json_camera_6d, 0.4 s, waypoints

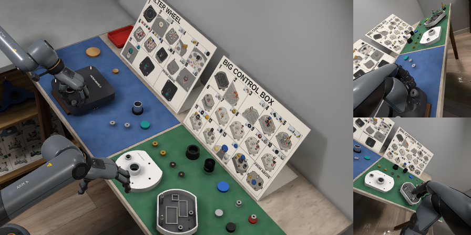R -203 188 1348, -8 70 71, 93 -20 30, 96, tips 17 -13 122, 29 106 123, 6 107 125, -18 107 121. L -373 -60 1774, -8 70 71, -99 -16 4, 28, tips 17 -24 123, 26 -69 125, 6 -68 125, -13 -40 67. Base. Camera 2180, 8 -70 -71
{"right": {"position": [-0.203, 0.188, 1.348], "rotation": [-0.347, -0.689, 0.637, 0.934, -0.195, 0.298], "gripper": 0.096, "thumb": [0.017, -0.013, 0.122], "index": [0.029, 0.106, 0.123], "middle": [0.006, 0.107, 0.125], "ring": [-0.018, 0.107, 0.121]}, "left": {"position": [-0.373, -0.060, 1.774], "rotation": [-0.137, 0.697, -0.704, -0.987, -0.157, 0.037], "gripper": 0.028, "thumb": [0.017, -0.024, 0.123], "index": [0.026, -0.069, 0.125], "middle": [0.006, -0.068, 0.125], "ring": [-0.013, -0.040, 0.067]}, "base": [0.000, 0.000, 0.000]}

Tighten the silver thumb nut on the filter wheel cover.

{"right": {"position": [-0.203, 0.188, 1.348], "rotation": [-0.347, -0.689, 0.636, 0.934, -0.196, 0.298], "gripper": 0.096, "thumb": [0.017, -0.013, 0.122], "index": [0.029, 0.106, 0.124], "middle": [0.006, 0.107, 0.125], "ring": [-0.018, 0.107, 0.121]}, "left": {"position": [-0.373, -0.058, 1.773], "rotation": [-0.033, 0.712, -0.701, -0.996, -0.081, -0.036], "gripper": 0.028, "thumb": [0.017, -0.025, 0.123], "index": [0.025, -0.069, 0.125], "middle": [0.006, -0.069, 0.125], "ring": [-0.013, -0.040, 0.067]}, "base": [0.000, 0.000, 0.000]}
